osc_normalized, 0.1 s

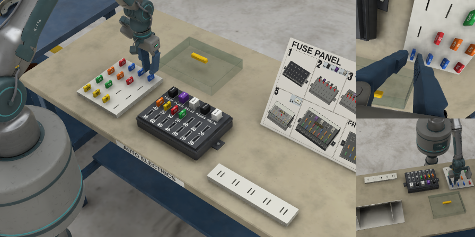R 594 -78 68, -1 -1 -100, 18 98 -1, 19. Base. Camera -552 -984 1221, 59 41 -70, 50 -86 -8

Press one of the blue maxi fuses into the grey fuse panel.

[0.000, 0.000, 0.000, 0.000, 0.000, 0.000, 0.58, 0.000, 0.000, 0.000]
